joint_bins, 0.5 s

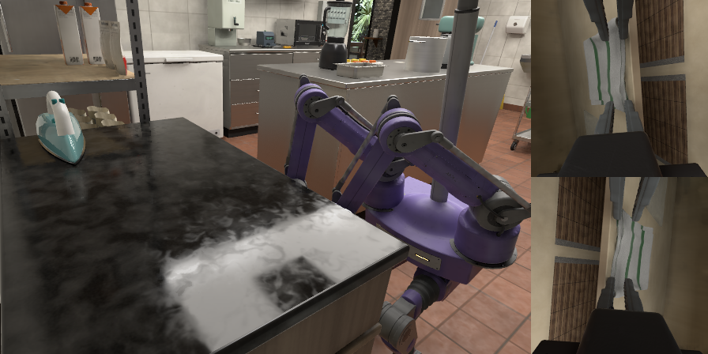R joints 30 42 164 62 50 -155, 468 -325 456, 79 26 -56, 58 0 81, 13. L joints -44 47 151 -55 39 -25, 470 -218 457, 80 -17 -58, -58 0 -81, 15. Torso joints 17. Camera 918 451 1140, -55 -73 -42, -81 58 4

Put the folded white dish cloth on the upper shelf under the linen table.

131 121 131 122 133 132 42 124 121 130 133 134 126 49 128
